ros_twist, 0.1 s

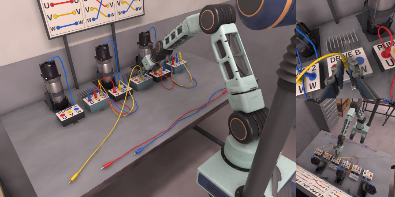R 733 -99 98, 68 -1 -73, -4 -100 -1, 11. Base. Camera -204 596 715, 65 -51 -56, -63 -77 -4

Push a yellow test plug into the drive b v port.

twist: {linear: {x: 0.004, y: -0.001, z: -0.026}, angular: {x: 0.00, y: 0.00, z: 0.00}}
gripper: {position: 0.000}
cmd_vel: {linear: {x: 0.000, y: 0.000}, angular: {z: 0.00}}
